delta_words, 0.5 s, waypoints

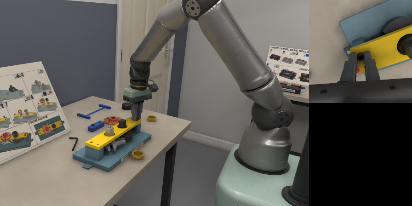R -40 414 998, -1 100 -1, -70 -1 -72, 12. Camera 1360, 3 33 94, 100 -8 0

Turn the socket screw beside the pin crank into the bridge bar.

R right 1 near 1 tipaway 0 open 12
